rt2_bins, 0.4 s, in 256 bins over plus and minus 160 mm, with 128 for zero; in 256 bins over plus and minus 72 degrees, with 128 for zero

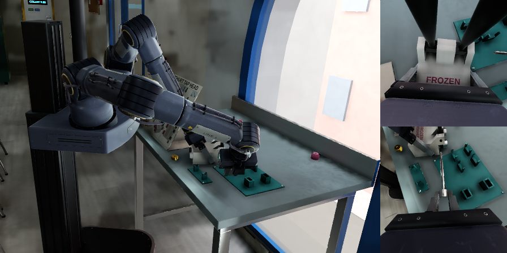R 543 -228 61, -9 61 -79, 99 15 0, 21. L 470 -7 21, 55 8 -83, 14 -99 0, 104. Base. Camera 449 -1210 563, -5 94 -34, 100 6 4

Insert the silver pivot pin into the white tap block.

0 126 151 126 128 128 127 255 128 128 128 128 128 128 37 128 128 128
